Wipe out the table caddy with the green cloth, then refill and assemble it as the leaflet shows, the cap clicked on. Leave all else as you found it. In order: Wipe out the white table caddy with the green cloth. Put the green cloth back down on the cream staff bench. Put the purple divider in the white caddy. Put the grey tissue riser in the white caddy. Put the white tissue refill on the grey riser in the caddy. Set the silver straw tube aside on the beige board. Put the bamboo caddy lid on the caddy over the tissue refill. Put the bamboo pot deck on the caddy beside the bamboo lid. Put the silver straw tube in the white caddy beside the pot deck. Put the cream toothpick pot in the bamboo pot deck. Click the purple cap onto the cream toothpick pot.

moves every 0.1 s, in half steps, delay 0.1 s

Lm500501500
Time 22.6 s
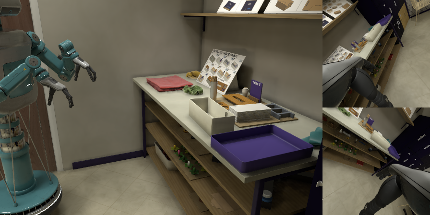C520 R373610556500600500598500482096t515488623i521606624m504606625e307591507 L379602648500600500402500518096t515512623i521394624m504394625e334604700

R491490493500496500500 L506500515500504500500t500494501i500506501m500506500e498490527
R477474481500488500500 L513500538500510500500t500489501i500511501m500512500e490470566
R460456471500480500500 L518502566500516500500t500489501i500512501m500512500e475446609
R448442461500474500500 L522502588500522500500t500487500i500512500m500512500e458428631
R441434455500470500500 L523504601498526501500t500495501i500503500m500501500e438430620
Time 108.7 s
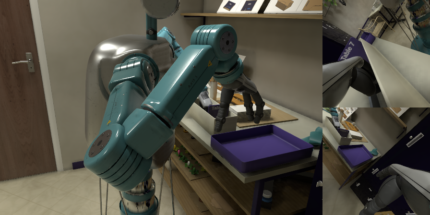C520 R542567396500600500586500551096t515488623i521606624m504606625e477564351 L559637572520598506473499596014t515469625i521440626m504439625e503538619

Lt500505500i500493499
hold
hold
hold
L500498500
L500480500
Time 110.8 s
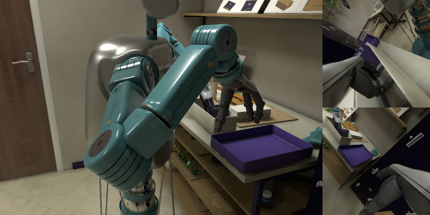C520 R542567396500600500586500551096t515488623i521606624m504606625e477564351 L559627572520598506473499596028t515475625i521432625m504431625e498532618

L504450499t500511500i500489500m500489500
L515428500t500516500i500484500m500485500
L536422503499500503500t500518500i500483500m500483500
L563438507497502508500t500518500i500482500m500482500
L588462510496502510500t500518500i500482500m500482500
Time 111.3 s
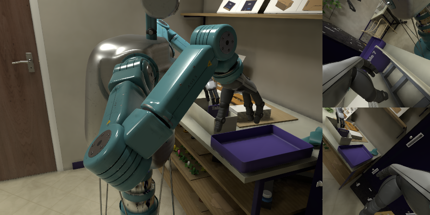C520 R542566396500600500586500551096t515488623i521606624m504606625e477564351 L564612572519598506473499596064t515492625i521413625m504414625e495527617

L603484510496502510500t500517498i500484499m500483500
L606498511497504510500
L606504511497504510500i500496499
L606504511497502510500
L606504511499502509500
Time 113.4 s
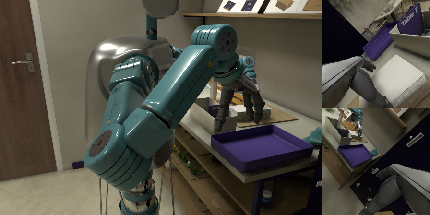C520 R542567396500600500586500551096t515488623i521606624m504606625e477564351 L617621579500600500479500598096t515512623i521394624m504394626e546568599

L500526500
L500516500
hold
hold
L500502500t500494502i500503501m501502500
Li500505501m501504500
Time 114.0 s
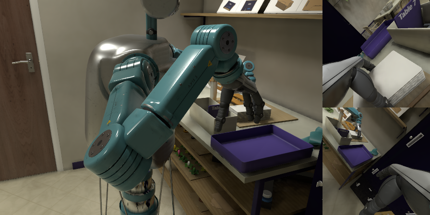C520 R542567396500600500586500551096t515488623i521606624m504606625e477564351 L617626579500600500479500598096t515513622i521394624m504394626e546570597

Li499500500m500504500
Li500499500m500505500
Lt501500500m500505500
Li500504501m500499500
Lt500493502i500508502m500501500
Lt500484504i500511503m500503500
Lt500478504i500512503m500506500
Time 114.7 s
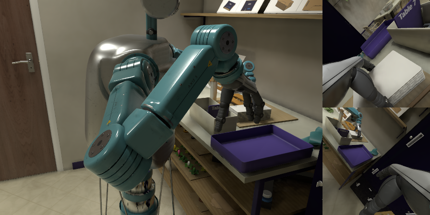C520 R542567396500600500586500551096t515488623i521606624m504606625e477564351 L617626578500600500479500598096t515513623i521397625m504398625e546570597

Lt500479504
L502498499t500478504i500515502m500508500
L501476497m500509500
L500448496
L500422485500498500500
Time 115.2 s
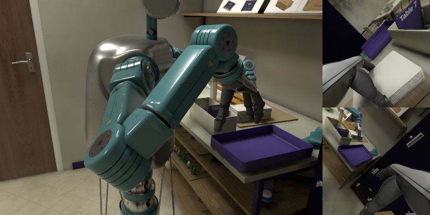C520 R542567396500600500586500551096t515488623i521606624m504606625e477564351 L617623578500600500479500598095t515510624i521400625m504400625e546569598

L503410471500494500500e498464516
L506420455500482500500
L506440446500470500500
L507456432500464500500
L508464423498462501500
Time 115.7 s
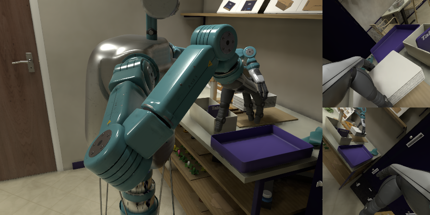C520 R542567396500600500586500551096t515488623i521606624m504606625e477564351 L618605568500600501464499593096t515510624i521400625m504400625e544562602

L506468418497462499500
L499470416499462498500
L490470416500462500500
L481470415498462501500
L469470413498462501500
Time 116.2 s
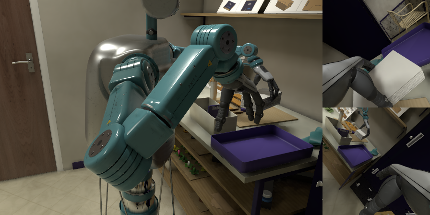C520 R542566396500600500586500551096t515488623i521606624m504606625e477564351 L618597547500600501435499576096t515510624i521400625m504400625e544561602

L456468412498464501500
L445466412497464499500
L437470413498464501500
L436472416498464501500t502479504i499512502m500508501e539496463
L440472421498464501500e546496454
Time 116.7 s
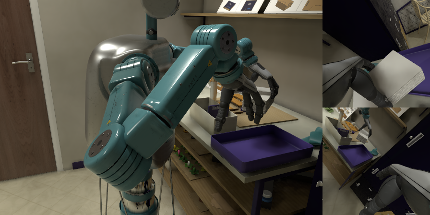C520 R542566396500600500586500551096t515488623i521606624m504606625e477564351 L605589524500600500414500551096t515510624i521400625m504400625e548561598

L451476436498470501500e545496450
L464482452500478500500
L481490473500488500500
L492496490t499479504
hold
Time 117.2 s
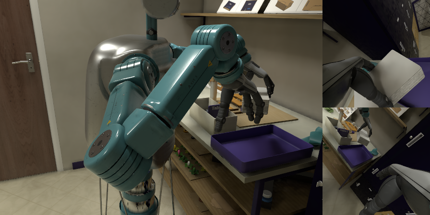C520 R542567396500600500586500551096t515488623i521606624m504606625e477564351 L595584511501600500406501533096t516510624i521399625m504400625e558560588

hold
L500500500501500502500
hold
hold
L500498500 B499503501
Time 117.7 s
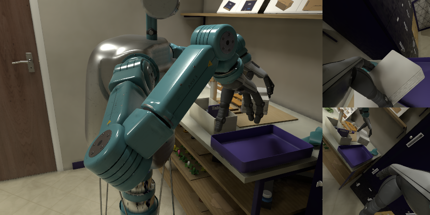C520 R542567396500600500586500551096t515488623i521606624m504606625e477564351 L595585511500600500405500533096t515510624i521399625m504400625e558560587

B495510503
B490521507
B485532512
B481541516
B477547518
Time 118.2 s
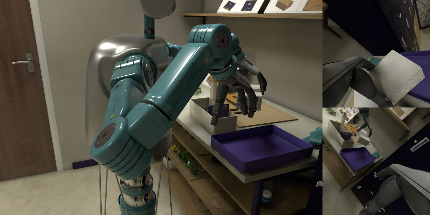C520 R541567409500600500585500553096t515488623i521606624m504606625e478564360 L591584525500600500405500530096t515510624i521399625m504400625e554560598

B474553520
B472556521
B472558522
B472557522
B473554520
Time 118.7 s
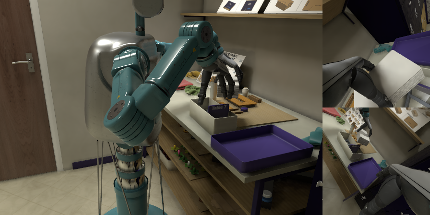C520 R537566447500600500580500560096t515488623i521606624m504606625e478564392 L578584567500600500403500522096t515510624i521399625m504400625e535560635

Lt499479504 B476549518
B480542516
B484534513
B488524510
B493514506
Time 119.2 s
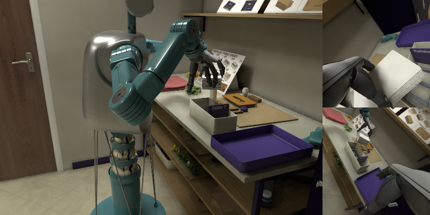C520 R532566476500600499577501564096t515488623i521606624m504606625e475564419 L565585599500600500401500517096t514510624i521399625m504399625e517560666

hold
hold
hold
hold
hold
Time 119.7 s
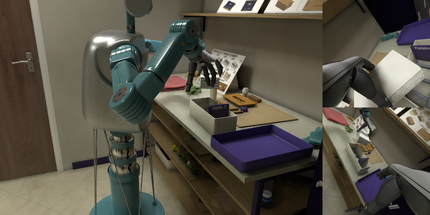C520 R531567478500600500576500565096t515488623i521606624m504606625e475564423 L564584601500600500401500516096t514510624i521399625m504399625e514560670

hold
hold
L495504476500490500500
L491512452500478500500
L489516429500470500500
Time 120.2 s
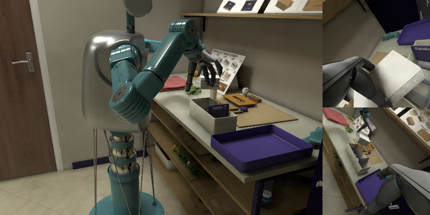C520 R531566478500600500576500565096t515488623i521606624m504606625e475564423 L563585598500600500401500511096t514510624i521399625m504399625e515560668

L488518421500466500500e562500413
L487520415500464500500e562476408
L488520416500464500500e555460407
L489516429501470497500e542460416
L491512445499478498500e528468435
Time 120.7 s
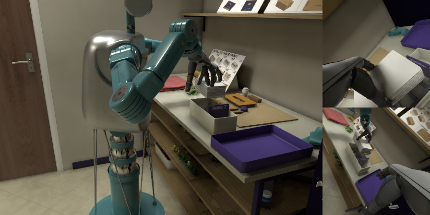C520 R531566478500600499576501565096t515488623i521606624m504606625e475564423 L560590578499600500402499480096t514510624i521399625m504399625e531558647

L494506470500486500500e516478464
L497502488e507484484
Le501490497
hold
hold
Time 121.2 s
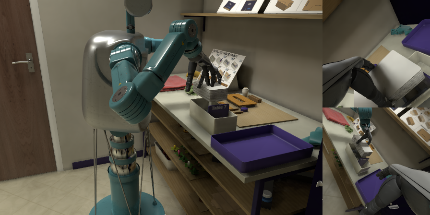C520 R531566478500600500576500565096t515488623i521606624m504606625e475564423 L559592572500600501404500472096t514510624i521399625m504399625e535552637

hold
L500522500499502503500e500498504
L500542500500504506500e499494507
L501548502e500492504
L501542502e500490500
L500536500e500498500
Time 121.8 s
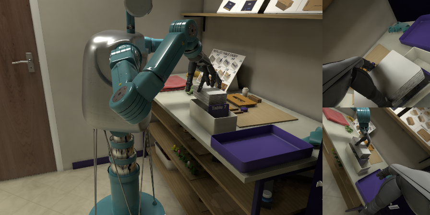C520 R531566478500600500576500565096t515488623i521606624m504606625e475564423 L559599572497600501404497474096t514510624i521399625m504399625e534551639

L500528500
L498528501
L500528500
L500526500
L500526500
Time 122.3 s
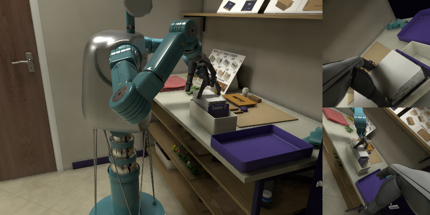C520 R531567478500600500576500565096t515488623i521606624m504606625e475564423 L559607572497600501404497474096t514510624i521399625m504399625e534553639

L500526500
L500522500
L500514500
L500506500t501479504i499511502m500509501
hold
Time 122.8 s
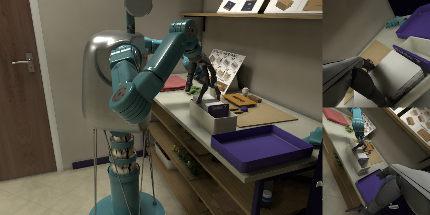C520 R531567478500600500576500565096t515488623i521606624m504606625e475564423 L559613572497600501404497474096t514510624i521399625m504399625e534557638

hold
L500500500t500485503i500509502m500507500
Lt500495501i500503501m500503500
Lt500501500i500499500m500499500
Lt500501500i500499500
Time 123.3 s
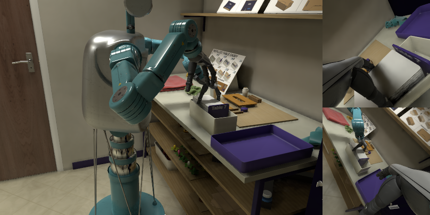C520 R531567478500600500576500565096t515488623i521606624m504606625e475564423 L559614572497600501404497474096t515510624i521398625m504399626e534557638

Lt500502499i500498500m500498500
Li500495499m500496500
Lt500501500i500496499m500496500
Li500499500
hold
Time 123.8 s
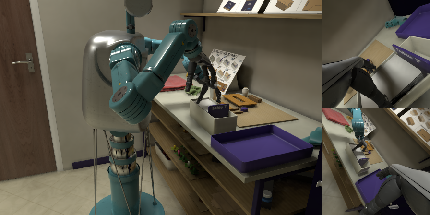C520 R531567478500600500576500565096t515488623i521606624m504606625e475564423 L559613572497600501404497474096t515513623i521393624m504395626e534557638

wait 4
L500498500
L500484500
L500470500
L498466501
L500470500e502478499
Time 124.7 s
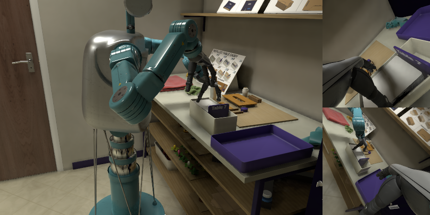C520 R531567478500600500576500565096t515488623i521606624m504606625e475564423 L559610572497600501404497474096t515513623i521394624m504394626e534556639

L500480500
hold
hold
hold
L508492525t500492502i500505502m500505500
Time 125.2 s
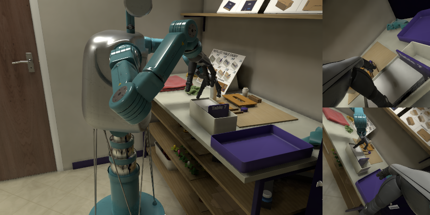C520 R531567478500600500576500565096t515488623i521606624m504606625e475564423 L559606572497600501404497474096t515513623i521394624m504394626e534553639

L517484553t500487501i500511501m500510499
L524476581499502498500t500486501i500514501m500511499
L529470594499504498500t500489500i500511500m500511500
L533468603500504500500i501510499m500513500e447474594
L532468606500504500500i501504500e441474588
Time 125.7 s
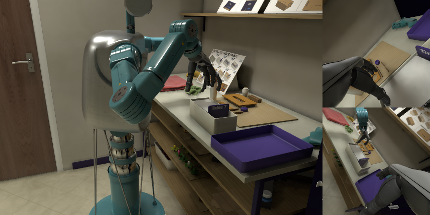C520 R531566478500600500576500565096t515488623i521606624m504606625e475564423 L564601590498600500403498476073t515497627i521409626m504407625e528550653

L532468606499504498500t500499498i500505500m500505500e436480582
L532468606499504498500t500498499i500504500m500503500e433486574
L534468605t500496500e437490562
L534470605499504498500t500495500i500502500e437490553
L533470603t500493500i500504500m500503500
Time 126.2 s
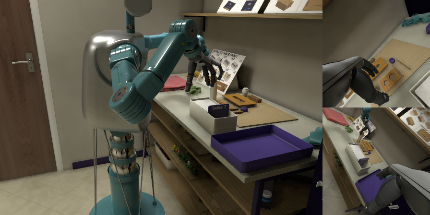C520 R531567478500600500576500565096t515488623i521606624m504606625e475564423 L573592617499600500402499479061t515493624i521417625m504416625e512545674

L532468606499504498500t500498500i500500501m500500501
L531470604i500499500m500499500
L530480596500504500500t500501500i500498500m500499500
L520504567
L510526537
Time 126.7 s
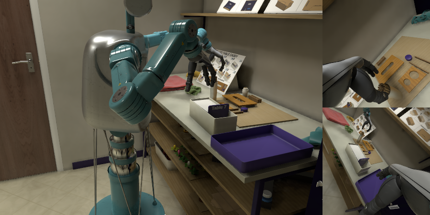C520 R531566478500600500576500565096t515488623i521606624m504606625e475564423 L581586643499600499402499483058t515490624i521417625m504417625e498544683

L505526513
L502514506
hold
hold
hold
hold
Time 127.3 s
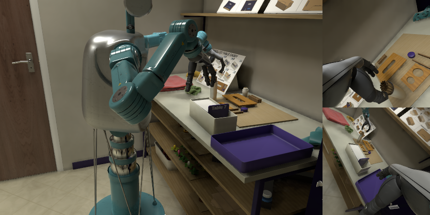C520 R531567478500600500576500565096t515488623i521606624m504606625e475564423 L581590646499600499402499483058t515490624i521417625m504417625e497546684

hold
L499500498
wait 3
L500520500501500497500
L500542500
L501556502
L503558501
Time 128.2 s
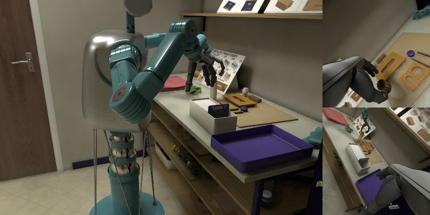C520 R531567478500600500576500565096t515488623i521606624m504606625e475564423 L581596646500600500402500483058t515490624i521417625m504417625e497547684

L500550500e502508499
L500540500
L500530500
L498528501
L500518500
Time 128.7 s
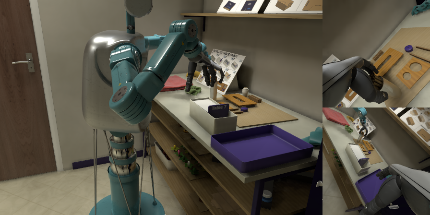C520 R531567478500600500576500565096t515488623i521606624m504606625e475564423 L582607646500600500402500483058t515490624i521417625m504417625e497550684

hold
L500502500
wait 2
Lt500495500i500505500m500505500
hold
Lt500495500i500505500m500505500
